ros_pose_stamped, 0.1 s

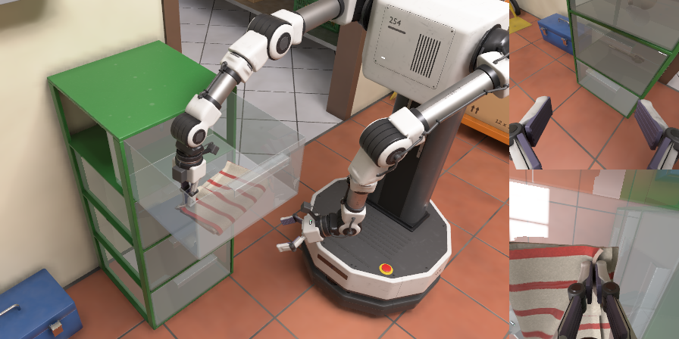R 742 -205 702, 8 2 -100, 21 -98 0, 3. L 508 -73 498, 55 -70 -45, -79 -61 0, 96. Camera 1257 534 1580, -54 -53 -65, -72 69 4
right_pose: {position: {x: 0.7418, y: -0.2050, z: 0.7020}, orientation: {x: -0.994, y: -0.105, z: -0.040, w: 0.006}}
right_gripper: {position: 0.0032}
left_pose: {position: {x: 0.5082, y: -0.0734, z: 0.4985}, orientation: {x: 0.766, y: -0.373, z: 0.469, w: 0.231}}
left_gripper: {position: 0.0960}

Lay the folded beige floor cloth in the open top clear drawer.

right_pose: {position: {x: 0.7415, y: -0.2074, z: 0.7012}, orientation: {x: -0.994, y: -0.105, z: -0.040, w: 0.006}}
right_gripper: {position: 0.0134}
